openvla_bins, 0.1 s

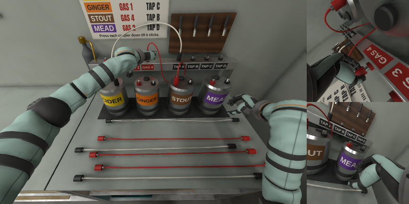R 324 24 477, -25 38 89, 39 -80 46, 34, tips 13 16 105, 17 63 106, 3 63 105. L -29 -250 592, -13 -53 84, -99 9 -10, 16, tips 12 -24 104, 17 -52 105, 3 -53 105. Base. Head 0 32. Camera 532, -2 -70 -71

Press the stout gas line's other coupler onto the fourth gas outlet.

128 128 128 128 128 128 109 128 128 128 128 128 128 128 128 128 128 128 128 128 128 128 4 128 128 128 128 128 128 128 128 128 128 128 128 128 128
